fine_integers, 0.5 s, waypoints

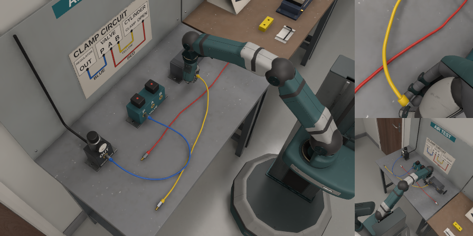R 61 -598 56, -60 -7 -80, 80 4 -60, 10, tips 15 33 124, 22 58 126, 4 58 125. Base. Camera 881 -73 1238, -42 -33 -85, -60 80 -1
6072,-59786,5576,-18101,-19250,6751,997,1531,3306,12409,2158,5776,12602,416,5829,12480,0,0,0

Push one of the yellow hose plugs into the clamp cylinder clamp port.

6045,-60695,5467,-18120,-19267,6810,0,1653,5387,11620,1999,4301,12012,444,5225,12200,-1,-1,-2
